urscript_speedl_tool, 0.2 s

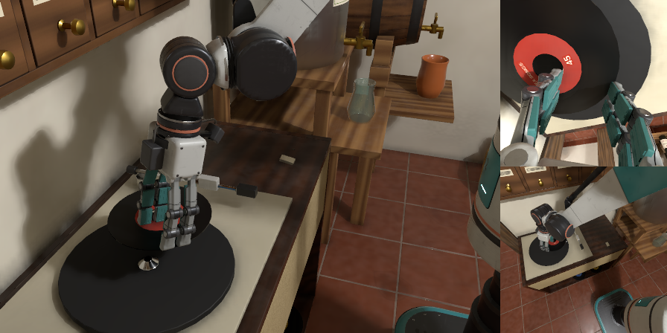R -135 475 587, -19 97 -15, 60 0 -80, 63. Camera 590, 0 53 85, 100 0 0

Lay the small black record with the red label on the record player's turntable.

speedl(in_tool([-0.131, 0.091, 0.090, 0.00, 0.00, 0.00]), a=5)
rq_move(129)
